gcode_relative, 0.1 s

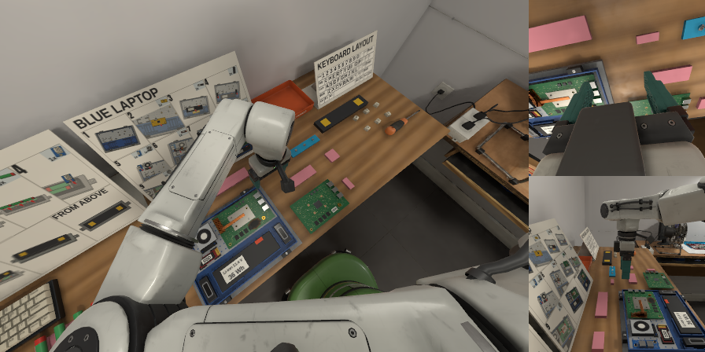R 645 36 84, 0 -1 -100, 0 -100 1, 84. Base. Head -35 68. Camera 489 163 569, 31 -22 -93, -57 -82 0

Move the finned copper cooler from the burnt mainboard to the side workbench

G91 G1 X-4.1 Y20.2 Z0.7
